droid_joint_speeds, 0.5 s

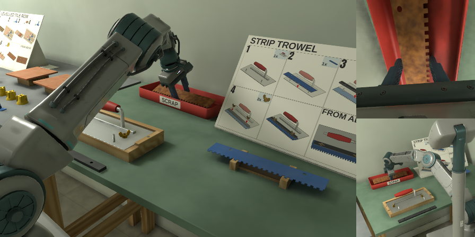R joints -6 58 39 55 -51 58 -44, 777 249 33, 42 -1 -91, -91 1 -42, 50. Torso joints 381. Base. Camera -32 -436 396, 69 60 -40, 66 -75 1

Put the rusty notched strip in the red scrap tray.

[0.00, 0.00, 0.00, 0.00, 0.00, 0.00, 0.00, 0.44, 0.000, 0.000, 0.000, 0.000]
